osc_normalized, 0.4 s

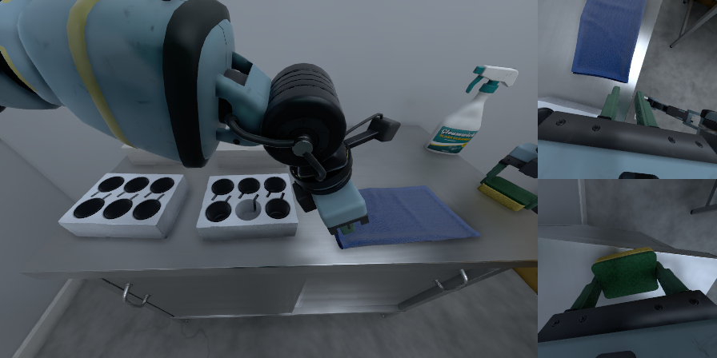R 520 -660 22, -1 -1 -100, -94 -34 1, 86. L 377 -130 127, 6 -46 -89, -99 -10 -1, 27. Camera 207 -2 385, 72 -2 -69, -2 -100 0

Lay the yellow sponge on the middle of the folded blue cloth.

[-0.011, 0.066, 0.170, -0.006, 0.001, 0.055, -0.55, 0.000, 0.000, 0.000, 0.000, 0.000, 0.000, 0.51]
